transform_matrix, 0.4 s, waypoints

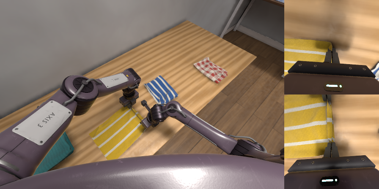R 406 -59 836, 18 23 -96, 60 -80 -8, 3. L 526 34 834, -5 6 -100, 59 -80 -8, 2. Base. Head -6 57. Camera 126 -8 1593, 54 -5 -84, -10 -100 0
right matrix: 0.778 0.601 0.182 0.406 0.560 -0.796 0.230 -0.059 0.283 -0.077 -0.956 0.836; gripper: 0.003
left matrix: 0.803 0.594 -0.050 0.526 0.596 -0.800 0.065 0.034 -0.001 -0.081 -0.997 0.834; gripper: 0.002
base: 0.000 0.000 0.000
head: -0.099 0.999

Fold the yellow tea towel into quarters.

right matrix: 0.782 0.599 0.171 0.404 0.559 -0.796 0.232 -0.057 0.276 -0.086 -0.957 0.838; gripper: 0.005
left matrix: 0.802 0.595 -0.045 0.524 0.597 -0.800 0.059 0.036 -0.001 -0.074 -0.997 0.836; gripper: 0.000
